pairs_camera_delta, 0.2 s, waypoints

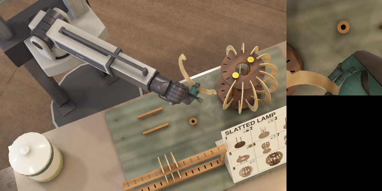R 231 -31 1812, 58 -52 63, -19 67 72, 19, tips 15 31 122, 24 65 123, 6 65 123, -8 29 64, -17 31 56. Base. Camera 2714, -14 -38 -91

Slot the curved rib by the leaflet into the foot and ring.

position x=+4 y=-15 z=+1 rotation rx=+6.9 ry=-0.3 rz=+2.4 grip=-14 thumb thumb_x=+1 thumb_y=+10 thumb_z=-3 index index_x=-1 index_y=-5 index_z=-1 middle middle_x=-1 middle_y=-6 middle_z=-2 ring ring_x=+0 ring_y=+0 ring_z=-1 little little_x=+1 little_y=+0 little_z=+1 | base forward=+0 left=+0 turn_left=+0.0
